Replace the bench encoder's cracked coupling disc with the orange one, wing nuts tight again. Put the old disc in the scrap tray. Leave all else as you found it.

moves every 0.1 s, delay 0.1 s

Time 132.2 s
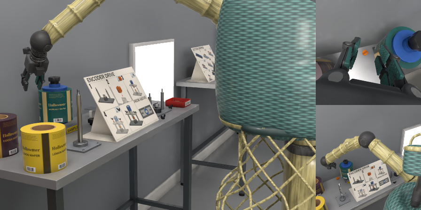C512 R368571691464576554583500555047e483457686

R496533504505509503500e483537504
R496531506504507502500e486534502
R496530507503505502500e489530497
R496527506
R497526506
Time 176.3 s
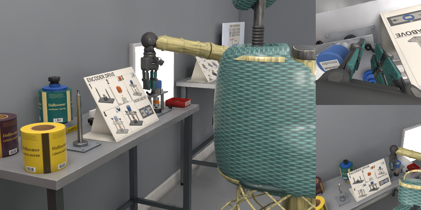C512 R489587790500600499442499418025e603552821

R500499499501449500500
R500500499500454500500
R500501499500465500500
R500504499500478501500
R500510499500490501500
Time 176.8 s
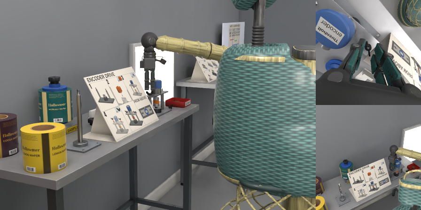C512 R489587790500600500512500401025e603552821

R500512499500498500475
R500507500
hold
hold
hold
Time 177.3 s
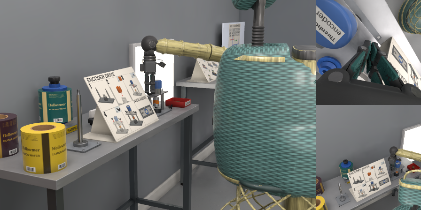C512 R489591790500600499514499401003e603553821

hold
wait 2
R500499499500521500500
R500499499500543500500
R500499499500551499500e498501500
R500499500500552499500
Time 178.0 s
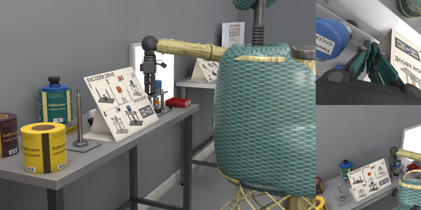C512 R489591790500600500455500411003e603553821

R500499500500552499500
R500499500499551499500
R500499500499551499500
R500499500499552499500
R500499500499552499500
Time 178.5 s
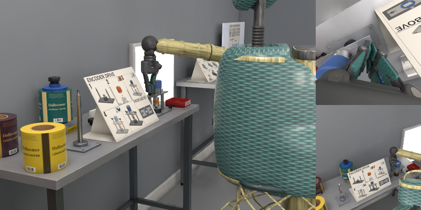C512 R489591790500600501402500478003e603553821

R501499500499551500500
R501499500499551500500
R501499500499552500500e499502500
R500499500499552500500
R500499500499548500500
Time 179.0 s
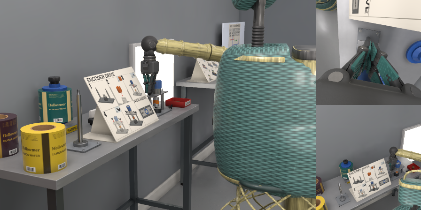C512 R488591790500600501433500574003e603553821

R501499500499537500500
R501499500499525500516
R501499500499512500500
R501499499500503501500
hold
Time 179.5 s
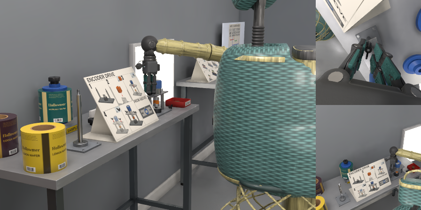C512 R489591790500600500459500591022e604553821

R499497499500494500503
R499490500500474500500
R500485499500456500500
R501489498500450500500
R500496499501449501500
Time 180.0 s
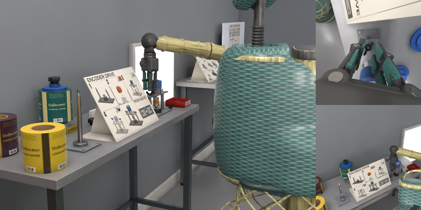C512 R489586790500600500413500549025e603551821

R500500500501448501500
R500500499500448500500e499505501
R500499499500449500500
R500500499501449500500
R500499499501449500500
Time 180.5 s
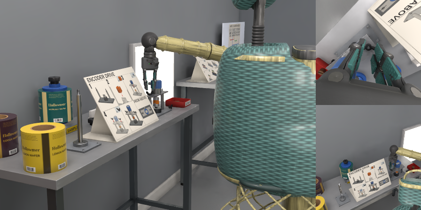C512 R489587790500600500411500455025e603553821

R500500499500449500500
R500500499500448500500
R500500499500448501500
R500499499500449501500
R500500499501454500500
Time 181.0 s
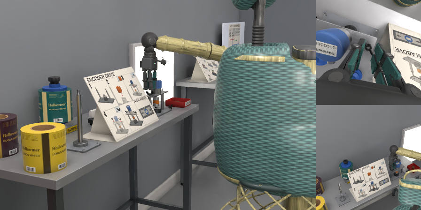C512 R489587790500600500486500401025e603553821

R500501499501465500500
R500504499500478500500
R500510500
R500512500500498500475
R500507499
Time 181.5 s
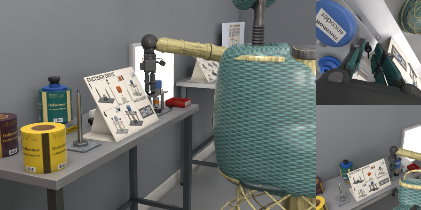C512 R489591790500600500514500401025e603553821

hold
hold
hold
hold
hold
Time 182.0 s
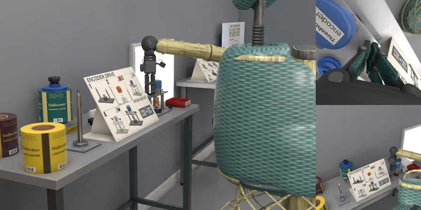C512 R489591790500600500514500401003e603553821

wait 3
R500499499500521500500
R500499499500543500500
R500499499500551500500
R499499500500552500500
R500499500500552499500
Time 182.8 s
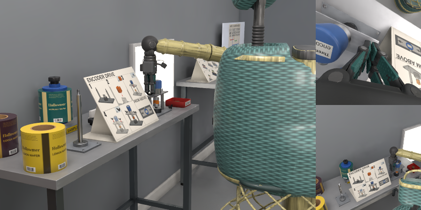C512 R489591790500600500446500416003e603553821

R500499500499551499500e498502500
R500499500499551499500
R500499500499552499500
R500499500499552499500
R500499501499552500500
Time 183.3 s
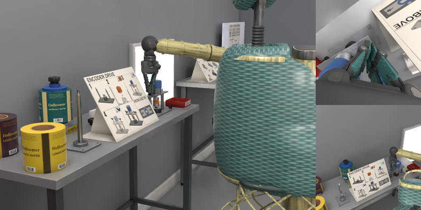C512 R489591789500600501400500497003e603553821

R500499501499552500500
R501499501499551500500
R501499500499551500500
R501499500499548500500
R501499500499538500500
